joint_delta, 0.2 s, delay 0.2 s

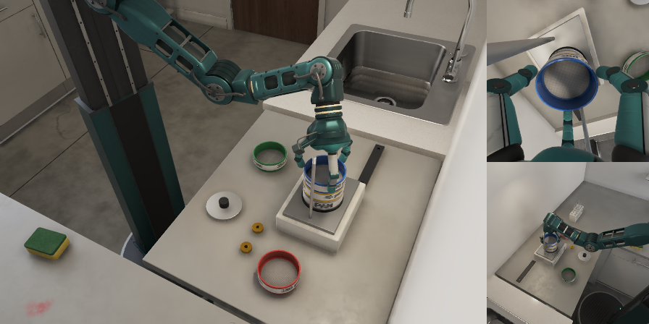R joints -26 45 69 -35 -92 -126, 602 189 173, 0 0 -100, -81 59 0, 103, tips 0 -63 153, 51 29 153, -51 29 153. Torso joints 812. Base. Camera 1045 -403 932, -56 43 -71, 66 75 -7

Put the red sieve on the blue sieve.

R518563535475411438511t500497499i506503499m494503499 B500500500
